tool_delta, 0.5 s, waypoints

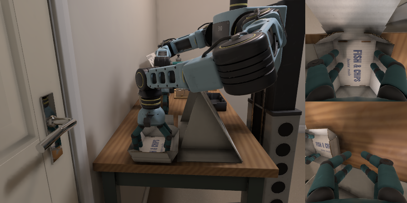R 24 300 876, -6 91 -42, 13 42 90, 20, tips 19 -18 131, 19 19 131, -19 18 131, -19 -18 131. L -12 327 641, 0 100 0, -99 0 15, 81, tips 18 49 131, 19 -48 132, -19 -40 133, -19 45 132. Base. Camera 359, -1 27 96, 100 4 0

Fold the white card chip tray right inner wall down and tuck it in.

R498503512500500500491t500504500i500496500m500496500r500502500 L497499472500500500499t501499500i500500500m500494498r500502499 B500500500
